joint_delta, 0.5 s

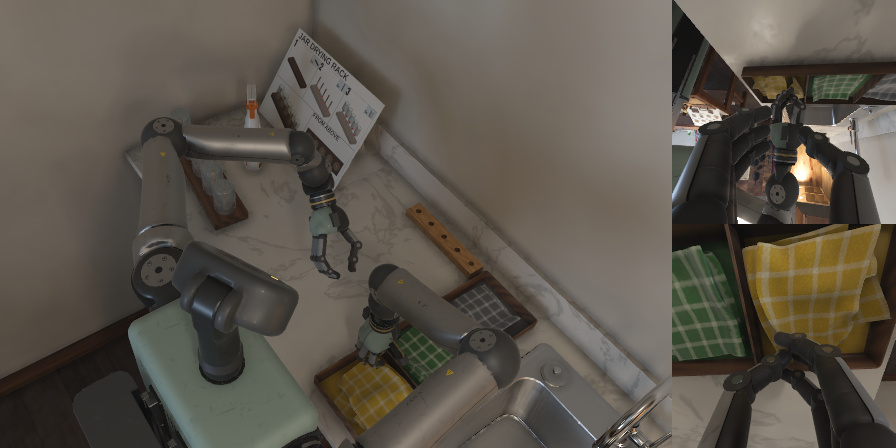R joints 105 2 -114 100 -65 8 8, 453 44 975, 3 1 -100, -100 0 -3, 0, tips 0 0 143, 23 -2 145, 0 17 147, -23 -3 145. L joints 105 69 -106 108 -57 45 -49, 465 213 1110, -14 -73 -66, 98 -18 -1, 30, tips 0 25 145, 23 -23 147, 0 -23 146, -23 -23 146. Torso joints 808. Base. Camera -139 -445 2320, 42 49 -76, 81 -58 8

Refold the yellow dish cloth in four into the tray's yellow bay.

R550537537580479495541500t500503498i500501500m500495498r500500500 L500500500499499500499499t500500500i500500500m500500500r500500500 B500500500
